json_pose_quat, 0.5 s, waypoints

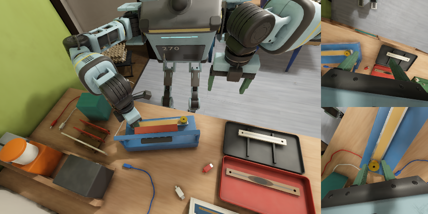R 585 -150 101, 0 0 -100, 70 71 0, 40. L 490 180 224, 0 0 -100, 9 100 0, 90. Camera 841 56 624, -54 -17 -82, -14 98 -11
{"right": {"position": [0.585, -0.150, 0.101], "rotation": [0.003, 0.380, 0.925, 0.000], "gripper": 0.040}, "left": {"position": [0.490, 0.180, 0.224], "rotation": [0.000, -0.043, -0.999, -0.001], "gripper": 0.090}}

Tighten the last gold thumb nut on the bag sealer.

{"right": {"position": [0.585, -0.149, 0.100], "rotation": [0.001, -0.125, 0.992, 0.000]}, "left": {"position": [0.490, 0.180, 0.223]}}
